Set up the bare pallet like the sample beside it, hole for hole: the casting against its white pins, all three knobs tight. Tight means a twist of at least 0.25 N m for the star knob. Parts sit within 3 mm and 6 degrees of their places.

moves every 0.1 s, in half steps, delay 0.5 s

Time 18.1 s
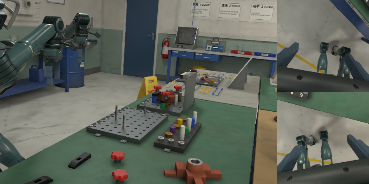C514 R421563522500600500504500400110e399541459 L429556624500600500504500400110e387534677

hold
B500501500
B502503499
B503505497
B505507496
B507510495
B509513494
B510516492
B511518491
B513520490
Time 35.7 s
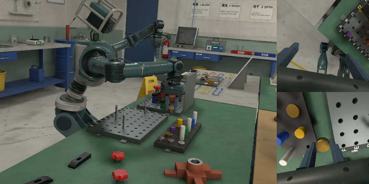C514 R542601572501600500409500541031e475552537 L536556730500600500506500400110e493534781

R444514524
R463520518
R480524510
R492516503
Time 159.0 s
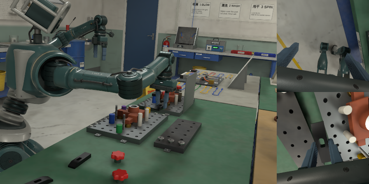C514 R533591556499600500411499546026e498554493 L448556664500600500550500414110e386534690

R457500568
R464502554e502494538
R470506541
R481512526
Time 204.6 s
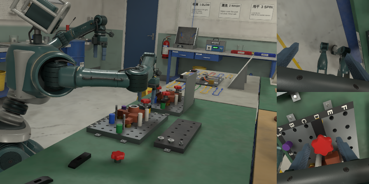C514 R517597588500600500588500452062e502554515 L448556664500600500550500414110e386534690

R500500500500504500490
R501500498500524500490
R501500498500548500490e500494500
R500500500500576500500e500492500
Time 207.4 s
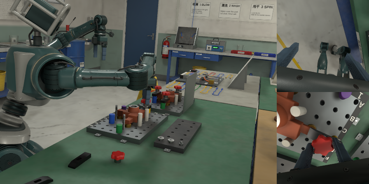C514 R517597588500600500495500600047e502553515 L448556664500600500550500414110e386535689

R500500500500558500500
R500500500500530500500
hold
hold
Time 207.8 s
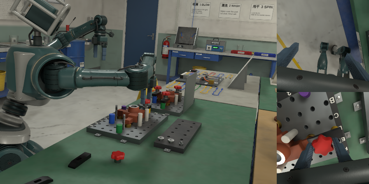C514 R517597588500600500568500573047e502553515 L448556664500600500550500414110e386535689

R500500500500500500515
hold
hold
hold
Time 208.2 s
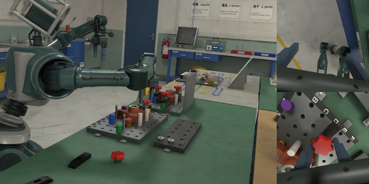C514 R517598589500600500585500552047e502553515 L448556664500600500550500414110e386535689

R500500500500498500500
R500500500500488500500
R501500498500474500500
R500500500500450500500
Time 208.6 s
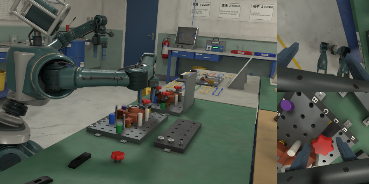C514 R517598588500600500585500552062e502553515 L448556664500600500550500414110e386535689

R500500500500426500500
R499500502500410500500
R502500501500402500500
R500500500500398500500
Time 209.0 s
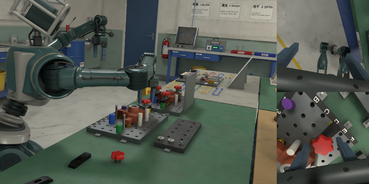C514 R517597588500600500580500560062e502553515 L448556664500600500550500414110e386535689

R500500500500396500500
R500500500500396500500
R500502500500396500500
R500502500500396500500
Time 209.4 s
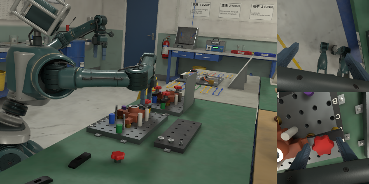C514 R517598588500600500529500596062e502553516 L448556664500600500550500414110e386535689

R500500500500396500500
R500500500500396500500
R500500500500396500500
R500500500500396500500
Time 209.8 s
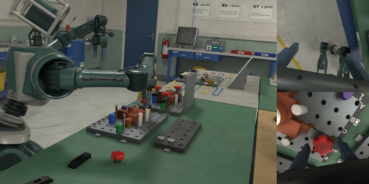C514 R517598588500600500454500589062e502554516 L448556664500600500550500414110e386535689

R500498500500396500500e499492497
R500498500500398500500 Le498496499
R500498500500398500500
R500500500500396500500
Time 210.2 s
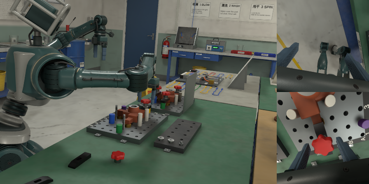C514 R517598588500600500405500531062e502555516 L448556664500600500550500414110e386535689

R500502500499396502500
R500500500499396502500
R500500500500396500500
R500500500500396500500
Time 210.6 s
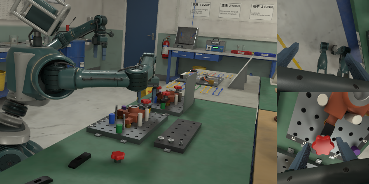C514 R517597588500600500410500456062e502553515 L448556664500600500550500414110e386534689

R498500499500396500500
R500500500500396500500
R501500498500396500500
R500500500500398500500
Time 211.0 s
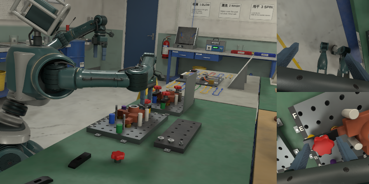C514 R517597588500600500467500406062e502554516 L448556664500600500550500414110e386534689

R500500500500402500500
R500500500500420500500
R500500500500444500500
R500500500500470500500
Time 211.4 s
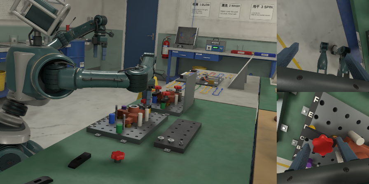C514 R517597588500600500542500409062e502555515 L448556664500600500550500414110e386534689

hold
hold
R500500500500500500460
R500500500500500500460
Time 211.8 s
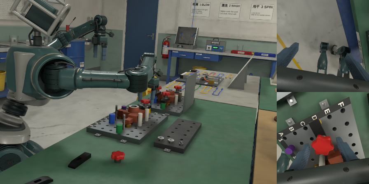C514 R517597588500600500586500448062e502555515 L448556664500600500550500414110e386534689

R500500500500500500460
R500500500500500500460
R500500500500502500460
R500500500500502500490
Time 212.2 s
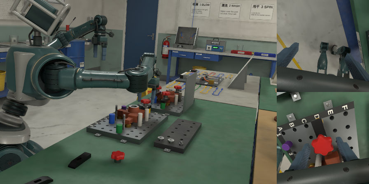C514 R517597588500600500588500453062e502555515 L448556664500600500550500414110e386534689

R500500500500504500490
R500500500500522500490
R500500500500548500500
R502500501500576500500
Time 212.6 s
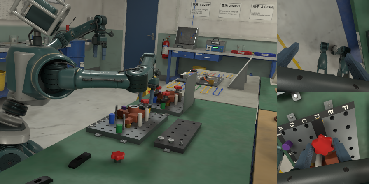C514 R517597588500600500588500452047e502555515 L448556664500600500550500414110e386534689

R502502501500596500500
R500502500498606499500e500496500
R500502500500610500500e500492500
R500502500500608500500
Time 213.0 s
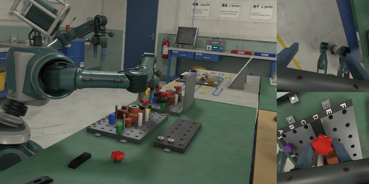C514 R517597588500600500578500437047e502555515 L448556664500600500550500414110e386534689

R501502498500608500500
R501502498500608500500
R500502500500610500500
R500502500500610500500
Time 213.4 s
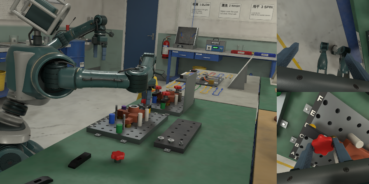C514 R517598588500600500514500401047e502554515 L448556664500600500550500414110e386534689

R501502498500608500500
R501502498500608500500
R501502498500610500500
R501502498500610500500
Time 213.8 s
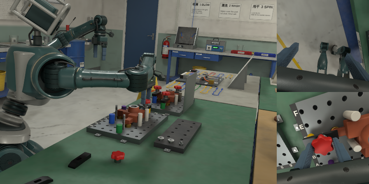C514 R517598588500600500438500422047e502554515 L448556664500600500550500414110e386534689

R499502497500608500500e499494497
R499502497500608500500e499490497
R501502498500608500500e500496500
R501502498500608500500
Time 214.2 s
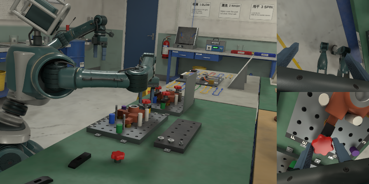C514 R517598588500600500400500491047e502555515 L448556664500600500550500414110e386534689

R501500498500610500500
R501500498500610500500
R501500498500608500500
R500500500500608500500
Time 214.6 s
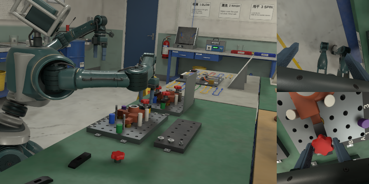C514 R517598588500600500424500566047e502554515 L448556664500600500550500414110e386535689

R500502500500608500500
R500502500500608500500
R500502500500606500500
R500502500500584500500
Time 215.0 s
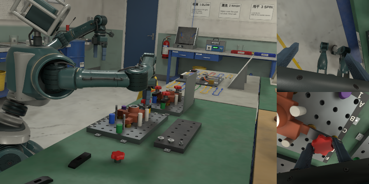C514 R517598588500600500495500600047e502554515 L448556664500600500550500414110e386535689

R500502500500556500500
R500502500500530500500
hold
hold
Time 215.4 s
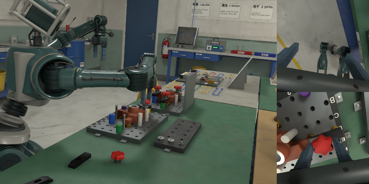C514 R517598588500600500568500573047e502554515 L448556664500600500550500414110e386535689

R500502500500500500515
hold
hold
hold
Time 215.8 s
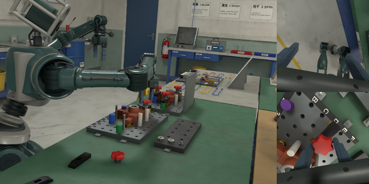C514 R517598588500600500585500552047e502554515 L448556664500600500550500414110e386535689

R500498500501496498500
R500500500501488498500
R500500500500474500500
R500500500499450502500
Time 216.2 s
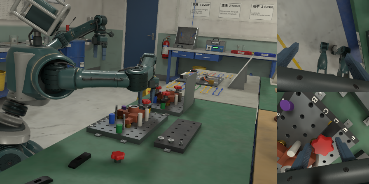C514 R517598588500600500586500552062e502554515 L448556664500600500550500414110e386535689

R500500500500426500500e500494500
R500500500500410500500
R500500500500402500500
R500500500500396500500
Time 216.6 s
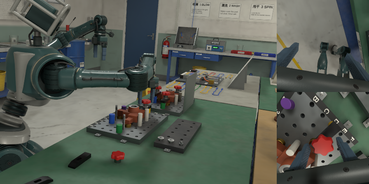C514 R517598588501600500580499560062e502554515 L448556664500600500550500414110e386535689

R500500500500396500500
R500500500500396500500
R500500500500396500500
R500500500500396500500
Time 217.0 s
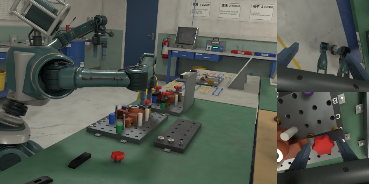C514 R517598588500600500529500596062e502554515 L448556664500600500550500414110e386534689

R500500500500396500500
R500500500500396500500
R500500500500396500500
R500500500500396500500
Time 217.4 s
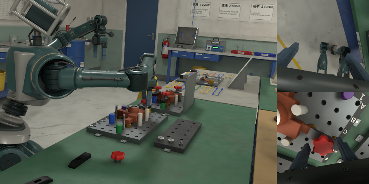C514 R517598588500600500454500589062e502554515 L448556664500600500550500414110e386534689

R500500500500396500500
R500498500500398500500
R500500500500398500500e500494500
R500500500500396500500
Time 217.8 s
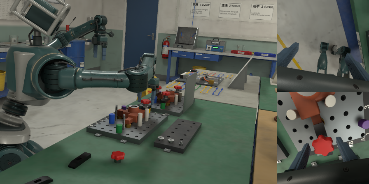C514 R517598588500600500405500531062e502555515 L448556664500600500550500414110e386534689

R500500500500396500500
R500502500500396500500
R500500500500396500500
R500500500500396500500
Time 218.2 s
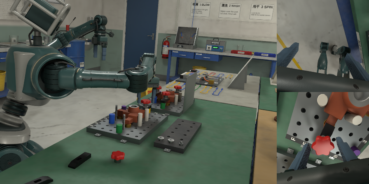C514 R517598588500600500410500456062e502555515 L448556664500600500550500414110e386534689

R500500500500396500500
R500500500500398500500
R500498500500398500500
R500498500498396499500
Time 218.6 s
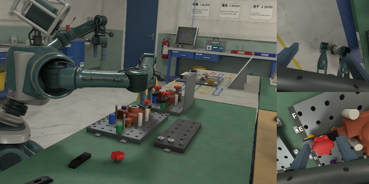C514 R517598588500600500467500406062e502555515 L448556664500600500550500414110e386534689

R500500500498400499500
R500500500500420500500
R500500500500444500500
R500500500500470500500
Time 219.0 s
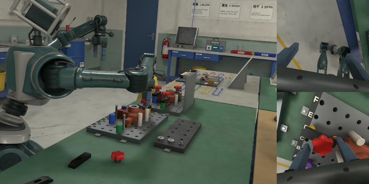C514 R517598588500600500542500409062e502555515 L448556664500600500550500414110e386534689

hold
hold
R500500500500502500460
R500500500500502500460
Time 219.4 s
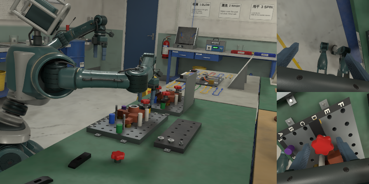C514 R517598588500600499586499449062e502555515 L448556664500600500550500414110e386534689

R500500500500500500460
R500500500500500500460
R500500500500504500490
R500500500500524500490
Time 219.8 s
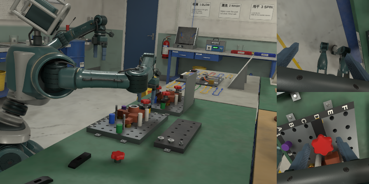C514 R517598588500600499588499452057e502555515 L448556664500600500550500414110e386534689

R500500500500546500490
R500500500500568500500
R500500500500584500500e499492497
R500500500500590500500
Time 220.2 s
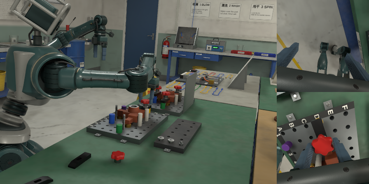C514 R517598588500600499587499451047e502555515 L448556664500600500550500414110e386534689

R500500500500592500500
R500500500500592500500
R500500500500592500500
R500500500500592500500
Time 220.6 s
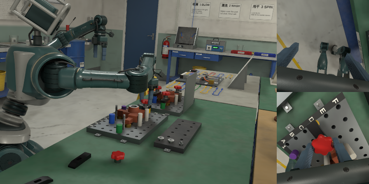C514 R517598588500600499556499417047e502555515 L448556664500600500550500414110e386534689

R500500500500592500500
R500500500500592500500
R501500498500588500500
R501500498500572500500
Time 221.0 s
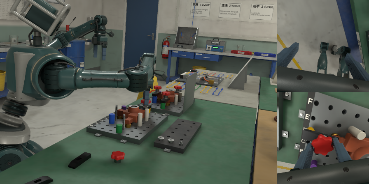C514 R517598588500600499491499400047e502554516 L448556664500600500550500414110e386535689

R501500498500554500500
R501500498500530500500
hold
hold
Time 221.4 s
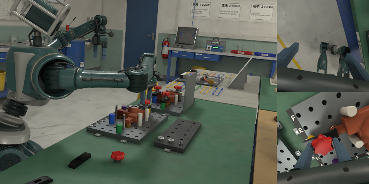C514 R517598588499600500431499428047e502555516 L448556664500600500550500414110e386535689

R501500498500514500500
R501500498500530500500
R501502498500538500500
R501502498501540498500
